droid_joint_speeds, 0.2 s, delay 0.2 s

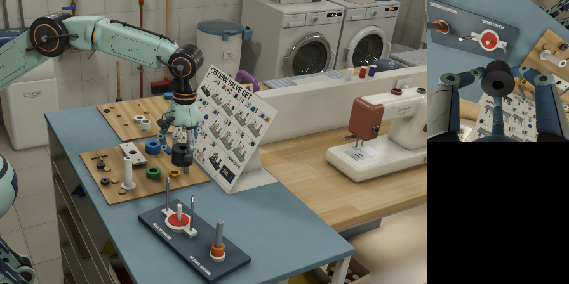R joints 40 42 53 4 80 -130, 487 -406 221, 0 0 -100, 1 100 0, 51, tips 0 -32 146, 29 17 146, -29 17 146. Torso joints 300. Base. Camera 0 -1487 902, 41 77 -48, 90 -44 6

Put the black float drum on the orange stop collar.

[0.00, 0.01, -0.02, 0.00, 0.01, 0.00, 0.75, 0.000, 0.000, 0.000, 0.000, 0.000, 0.000, 0.000, 0.000, 0.000, 0.000, 0.003, -0.050, 0.00]
